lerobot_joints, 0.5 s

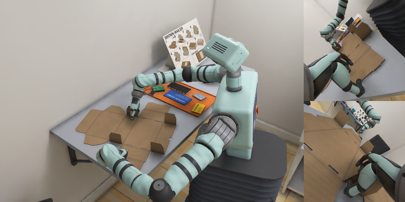R joints 63 40 -48 77 119 -76 -33, 553 -78 15, 0 10 -99, 2 99 10, 30, tips 13 10 91, 13 69 91, 5 37 63. L joints 42 69 -36 95 136 -80 -46, 473 267 26, 0 -10 -99, -4 99 -10, 30, tips 13 -10 91, 13 -68 91, 5 -36 62. Torso joints 205. Base. Camera 26 1156 1098, 27 -77 -59, -94 -33 0
{"right_j1.pos": 63.2, "right_j2.pos": 40.1, "right_j3.pos": -47.9, "right_j4.pos": 76.9, "right_j5.pos": 118.9, "right_j6.pos": -76.3, "right_j7.pos": -33.0, "right_grip.pos": 38, "right_thumb_x.pos": 13.1, "right_thumb_y.pos": 9.9, "right_thumb_z.pos": 90.9, "right_index_x.pos": 13.1, "right_index_y.pos": 68.5, "right_index_z.pos": 91.3, "right_middle_x.pos": 5.1, "right_middle_y.pos": 36.8, "right_middle_z.pos": 62.8, "left_j1.pos": 42.2, "left_j2.pos": 68.9, "left_j3.pos": -35.9, "left_j4.pos": 94.9, "left_j5.pos": 135.7, "left_j6.pos": -79.8, "left_j7.pos": -45.5, "left_grip.pos": 37, "left_thumb_x.pos": 12.7, "left_thumb_y.pos": -9.9, "left_thumb_z.pos": 90.9, "left_index_x.pos": 13.1, "left_index_y.pos": -68.4, "left_index_z.pos": 91.3, "left_middle_x.pos": 5.1, "left_middle_y.pos": -36.4, "left_middle_z.pos": 61.9, "t1.pos": 205.2, "forward.pos": 0.0, "left.pos": 0.0, "turn_left.pos": 0.0}

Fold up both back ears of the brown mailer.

{"right_j1.pos": 63.6, "right_j2.pos": 39.2, "right_j3.pos": -48.3, "right_j4.pos": 76.8, "right_j5.pos": 118.1, "right_j6.pos": -75.8, "right_j7.pos": -32.3, "right_grip.pos": 37, "right_thumb_x.pos": 13.1, "right_thumb_y.pos": 9.9, "right_thumb_z.pos": 90.9, "right_index_x.pos": 12.6, "right_index_y.pos": 68.5, "right_index_z.pos": 91.4, "right_middle_x.pos": 5.2, "right_middle_y.pos": 37.0, "right_middle_z.pos": 62.1, "left_j1.pos": 42.2, "left_j2.pos": 68.9, "left_j3.pos": -35.8, "left_j4.pos": 94.9, "left_j5.pos": 135.7, "left_j6.pos": -79.8, "left_j7.pos": -45.5, "left_grip.pos": 37, "left_thumb_x.pos": 12.8, "left_thumb_y.pos": -9.9, "left_thumb_z.pos": 90.9, "left_index_x.pos": 12.6, "left_index_y.pos": -68.4, "left_index_z.pos": 91.4, "left_middle_x.pos": 5.1, "left_middle_y.pos": -36.5, "left_middle_z.pos": 61.9, "t1.pos": 205.1, "forward.pos": 0.1, "left.pos": 0.1, "turn_left.pos": 0.0}
